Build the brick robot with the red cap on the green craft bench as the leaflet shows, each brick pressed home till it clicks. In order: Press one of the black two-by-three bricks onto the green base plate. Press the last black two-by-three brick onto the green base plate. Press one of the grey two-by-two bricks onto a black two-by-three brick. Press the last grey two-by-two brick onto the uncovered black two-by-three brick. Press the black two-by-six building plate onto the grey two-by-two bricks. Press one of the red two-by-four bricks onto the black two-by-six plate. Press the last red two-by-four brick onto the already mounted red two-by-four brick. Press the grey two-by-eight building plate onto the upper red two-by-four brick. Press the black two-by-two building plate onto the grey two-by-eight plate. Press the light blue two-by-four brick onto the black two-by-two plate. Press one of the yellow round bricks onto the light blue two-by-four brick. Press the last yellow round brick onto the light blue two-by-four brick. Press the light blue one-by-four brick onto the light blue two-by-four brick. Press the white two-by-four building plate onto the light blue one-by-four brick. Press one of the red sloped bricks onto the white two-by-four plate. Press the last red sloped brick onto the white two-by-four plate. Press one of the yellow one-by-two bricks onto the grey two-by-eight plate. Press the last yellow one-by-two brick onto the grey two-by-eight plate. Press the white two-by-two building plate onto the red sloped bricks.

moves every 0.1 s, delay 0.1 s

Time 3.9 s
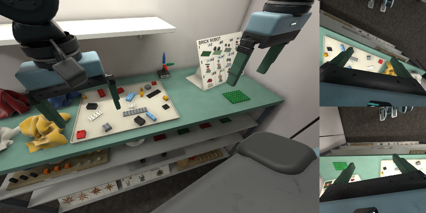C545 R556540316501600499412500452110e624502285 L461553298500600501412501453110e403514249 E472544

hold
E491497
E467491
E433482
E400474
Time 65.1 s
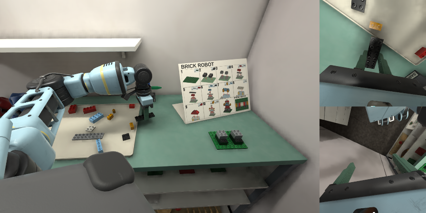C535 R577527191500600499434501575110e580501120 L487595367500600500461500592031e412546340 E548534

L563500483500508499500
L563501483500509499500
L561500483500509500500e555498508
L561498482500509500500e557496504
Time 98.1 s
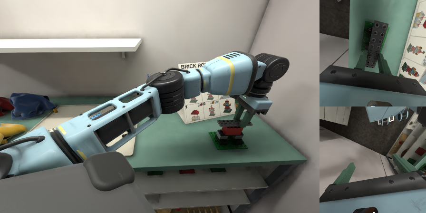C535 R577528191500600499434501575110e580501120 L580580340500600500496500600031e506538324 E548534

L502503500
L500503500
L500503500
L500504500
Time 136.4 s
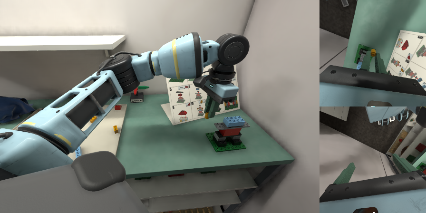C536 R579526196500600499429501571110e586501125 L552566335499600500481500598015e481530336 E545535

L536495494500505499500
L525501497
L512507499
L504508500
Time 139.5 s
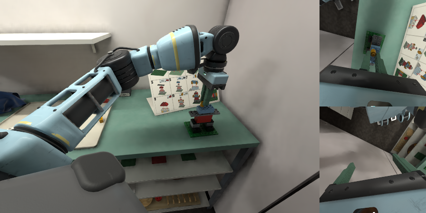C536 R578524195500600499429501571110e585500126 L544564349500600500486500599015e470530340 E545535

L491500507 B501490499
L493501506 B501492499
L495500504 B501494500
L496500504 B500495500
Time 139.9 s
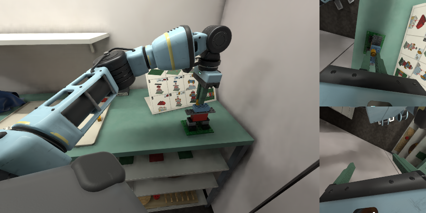C536 R578524195500600499429501571110e585500126 L541564352500600500486500599015e467530341 E545535

L497500502
L499500500
hold
hold
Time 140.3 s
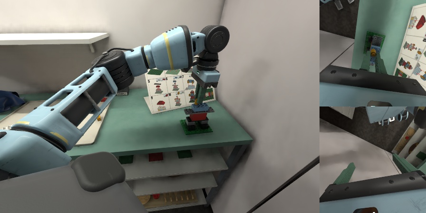C536 R578524195500600499429501571110e585500125 L540564353500600500486500599015e467531341 E545535

hold
hold
E503500
E519498
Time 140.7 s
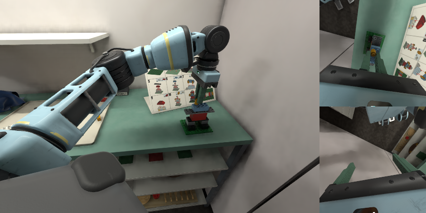C536 R578524195500600499429501571110e585500125 L540564353500600500486500599015e467531341 E545535

E543495
E561492
E558493
hold
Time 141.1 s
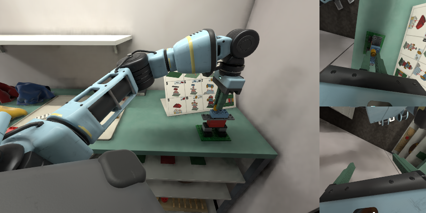C535 R572525182500600499443501582110e566500112 L561565344500600500503500600015e487531344 E555534

hold
hold
hold
hold
hold
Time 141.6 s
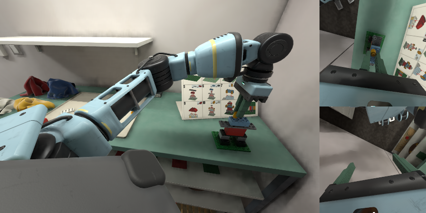C534 R567525175500600499451501587110e555500106 L572565337500600500512500599015e498531345 E560533

hold
Re501496498 L500503500e498497501
L500506500
L500506500
L500506500
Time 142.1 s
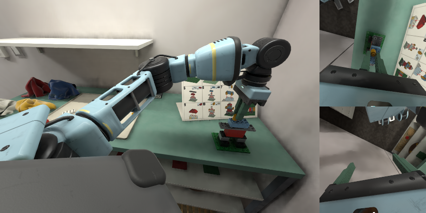C534 R568527176500600499451501587110e556501106 L573569338500600500513500599015e498533346 E560533

L500502500
L500502500
L500503500
L500504500
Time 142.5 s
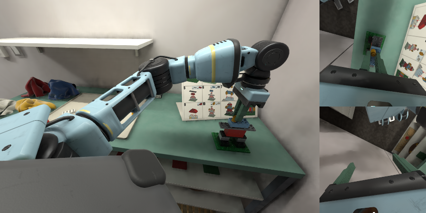C534 R568527176500600499451501587110e556501106 L573570338500600500512500599015e498534346 E560533

L500505500
L500506500
hold
hold
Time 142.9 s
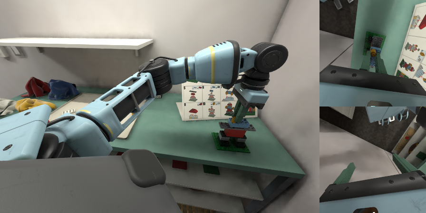C534 R568527176500600499451501587110e556501106 L573571338500600500512500599015e498534346 E560533

L500502500
L500501500
hold
hold
L500500500500500500514
L500500500500500500509
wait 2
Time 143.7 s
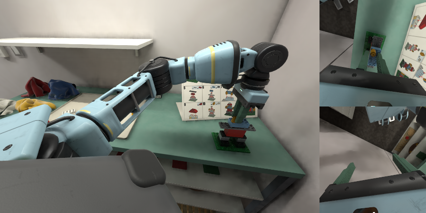C534 R568527176500600499451501587110e556501106 L573571338500600500512500599024e498534346 E560533

L498495502
L494485504
L482486511500498500500
L464499522500496500500
L451512531500492500506e450510523
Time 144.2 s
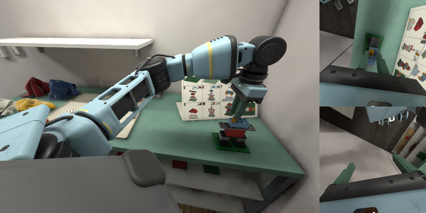C534 R568527176500600499451501587110e556501106 L567567341500600500511500599024e490534350 E560533

L448521534500489500500e445512521
L449525532499486500500e446514515
L450526531499485501500e447514511
L448526532500483501500e447513507
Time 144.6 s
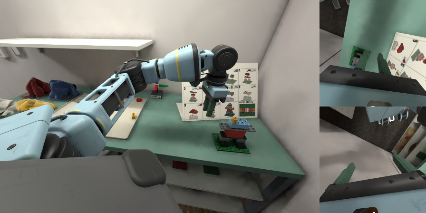C534 R568528176500600499451501587110e556502106 L548575354500600500496500600030e473538356 E560533

L449525532500482500500
L449526532500481500500
L449526531500480500500
L448523532500479500500
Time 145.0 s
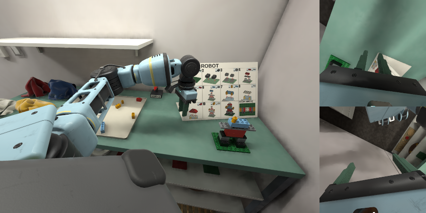C534 R568527176500600499451501587110e556501106 L526586368500600500470500595030e450544358 E560533

L447517533500480501500
L446511534500480501500
L445505535501479500500
L445501535501480500500
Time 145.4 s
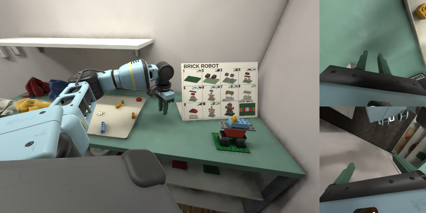C534 R568527176500600499451501587110e556501106 L500594384500600499439500579030e427547353 E560533

L445500535500481500500
L445500535500481500500
L446500535501483500500
L445500535501484501500
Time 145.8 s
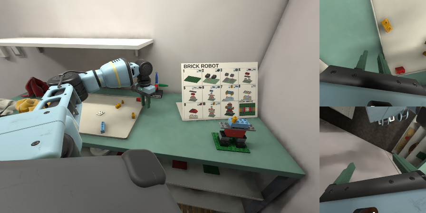C534 R568527176500600499451501587110e556501106 L479594397501600500421501561030e419546349 E560533

L444499535500485501500e492502496
L447499534500488500500e496502498
L450500532501491500500e500501501
L460501526501495501500e503499503
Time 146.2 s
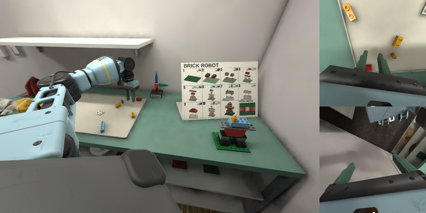C534 R567527176500600499451501587110e556501106 L455593412501600499409501542030e415546347 E560533

L474504517500498501500e505500503
L487505510e503500502
Le502500501
hold
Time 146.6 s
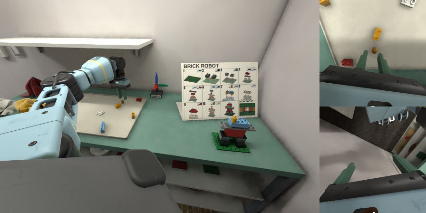C534 R568527176500600499451501587110e556501106 L442596421500600499407501538030e417547348 E560533

hold
hold
hold
L499506500
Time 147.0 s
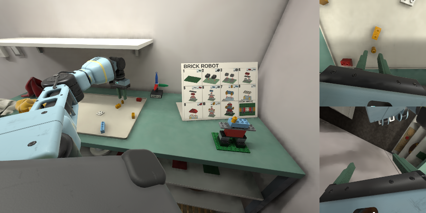C534 R568527176500600499451501587110e556501106 L442596421500600500407500538030e417547348 E560533

L498513500
L499514500
L500511500
L500507500
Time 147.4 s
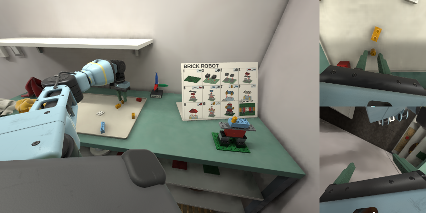C534 R568527176500600499451501587110e556501106 L442600421500600500407500538030e416547348 E560533

L500504500500500500470
hold
hold
hold
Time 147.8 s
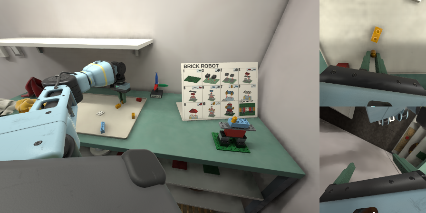C534 R568527176500600499451501587110e556501106 L442602421500600500407500538015e416547348 E560533

L500498500
L500488500
L503478498
L520479488500502500500
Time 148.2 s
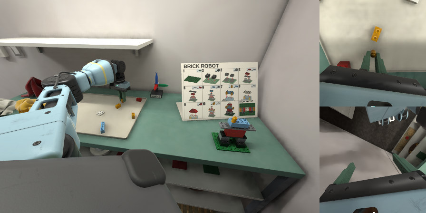C534 R568527176500600499451501587110e556501106 L442599421500600500407500538015e416547348 E560533

L540486477500505500500
L552494470500509500500
L555499467500511500500
L556501467499514500500
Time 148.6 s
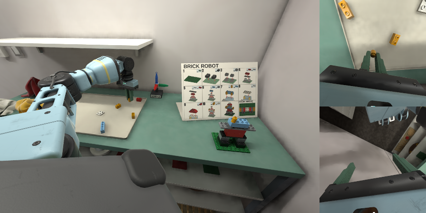C534 R568527176500600499451501587110e556501106 L459593411500600501411499546015e415546347 E560533

L557501467499516499500
L557501466499517499500
L556500467499517500500
L556500467499518500500
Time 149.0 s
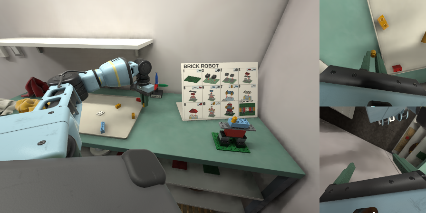C534 R568527176500600499451501587110e556501106 L483593396500600500425500566015e420546350 E560533

Re500500500 L556501467499519500500e530498512
L555500467500520500500
L556497468500521499500
L554495468499520500500
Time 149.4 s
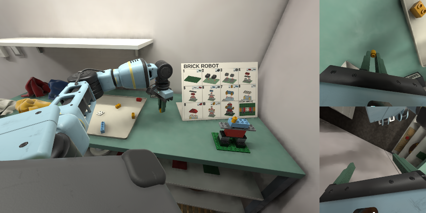C534 R568527176500600499451501587110e556501106 L507593382499600500447499585015e433546355 E560533

L554486469499520500500
L550476471500519499500
L548468472500519499500e544486502
L546464473500518500500e546482499
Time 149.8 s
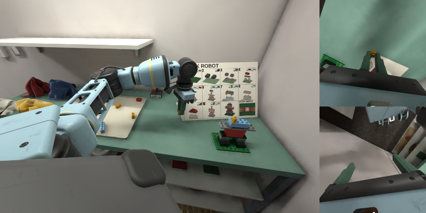C534 R568527176500600499451501587110e556501106 L532584367500600500477500597015e457543358 E560533

L547463473500517500500
L547464473500516500500
L547467473500515500500
L550475471500513499500
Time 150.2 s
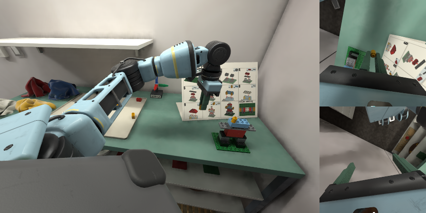C534 R568527176500600499451501587110e556501106 L552568355499600500502500600015e479536354 E560533

L553484469500511499500e554485478
L554493469500507500500e551489474
L552498470e549493471
L545503474e543496472
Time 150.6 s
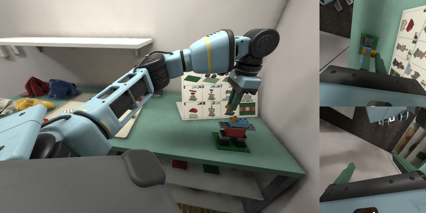C534 R568527176500600499451501587110e556501106 L575563342499600499513501599015e501530343 E560533

L534509480
L519510490
L507510496
L501511500
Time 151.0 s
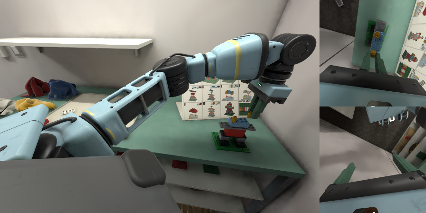C534 R567527176500600499451501587110e556501106 L584566336499600500512500599015e510531337 E560533

L500509501
L500505500
hold
hold
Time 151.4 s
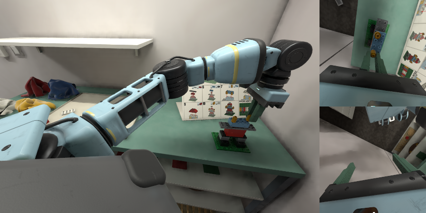C534 R567527176500600499451501587110e556501106 L585569336500600500512500599015e510533338 E560533

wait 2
L499502500
L499504500
L500504500
L500503500
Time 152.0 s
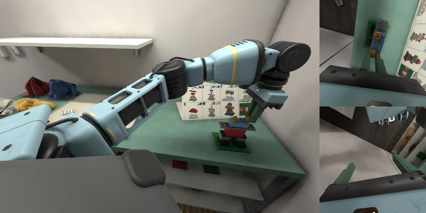C534 R567527176500600499451501587110e556501106 L584570336500600500512500599015e509533338 E560533

L500503500
L500503500
L500504500
L500506500
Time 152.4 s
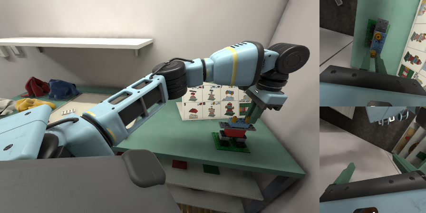C534 R567527176500600499451501587110e556501106 L584571336500600500512500599015e509534338 E560533

hold
hold
L500502500
L500500500
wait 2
L500500500500500500514
L500500500500500500509
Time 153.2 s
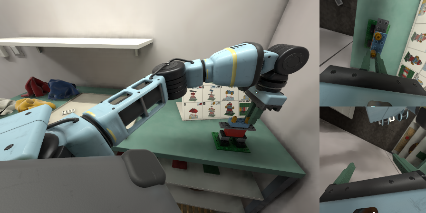C534 R567527176500600499451501587110e556501106 L584572336500600500512500599015e509534338 E560533

hold
hold
L499494500
L497483501
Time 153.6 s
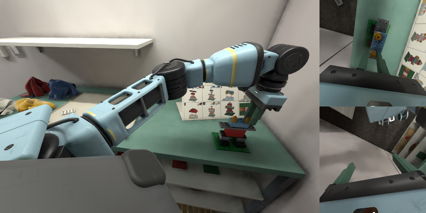C534 R567527176500600499451501587110e556501106 L584572336500600500512500599024e509534338 E560533

L483480503500498500500
L460490506500494500500e462497526
L443501510500489500500e446502534
L436508511500484500500
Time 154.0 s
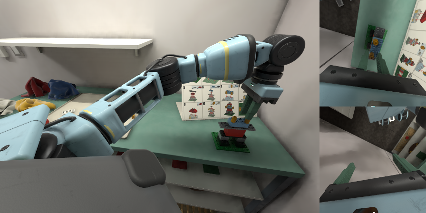C534 R568527176500600499451501587110e556501106 L576566337500600500508500600024e502532344 E560533

L434512510500479500500
L434510510500476500500
L434512510499473501506
L434512510499471501500e435507509
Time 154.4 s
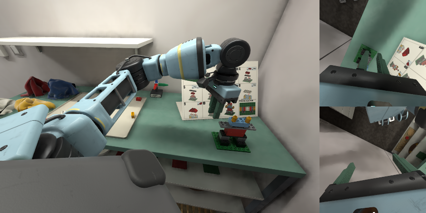C534 R567526176500600499451501587110e556501106 L545570342501600501475500597024e468537357 E560533

L433512511500469501500
L434511510500468501500
L434512510499466501500
L435511510499466500500
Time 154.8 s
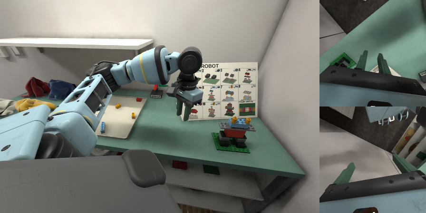C534 R568527176500600499451501587110e556502106 L521575347500600501439500580030e447541357 E560533

L435512510500467500500
L435512510500467501500
L434511511500468501500
Re500500500 L435511511500469501500e443514462
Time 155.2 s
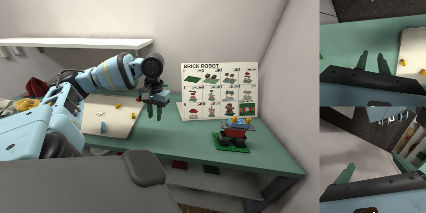C534 R568527176500600499451501587110e556502106 L493580351501600500409501541030e418546349 E560533

L435511510500471501500e448511456
L437512509500473500500e451495451
L436511510500475501500e456481448
L435510510500478501500e462483447
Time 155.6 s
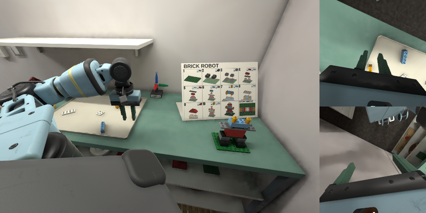C534 R568527176500600499451501587110e556501106 L465586356501600500400501497030e394548330 E560533

L438510510500482500500e471493452
L446511509500488500500e480499461
L458511507500493501500e487502472
L477510504e493502485
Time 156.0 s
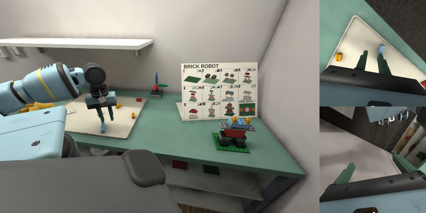C534 R568527176500600499451501587110e556501106 L438590360501600500404501471030e381544309 E560533

L492510502e496502493
L498510501e498502497
L500507500
L501503500
